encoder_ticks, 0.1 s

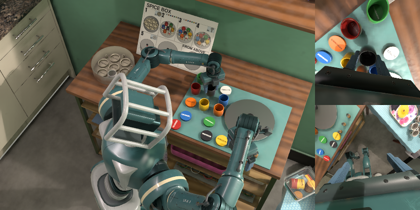R joints -15 139 44 107 141 -92 44, 351 -225 1132, 0 0 -100, 0 -100 0, 110. L joints 85 42 -82 82 -94 94 -58, 535 250 875, 0 0 -100, 99 -13 0, 47. Torso joints 309. Base. Camera -147 -690 2348, 22 54 -81, 90 -43 -4
1882,3628,2544,3266,3647,1004,2545,110,3011,2531,1116,2982,973,3118,1387,47,309,0,0,2048

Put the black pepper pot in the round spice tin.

1882,3628,2544,3266,3647,1004,2546,110,3046,2548,1133,3000,996,3163,1390,37,309,0,0,2048
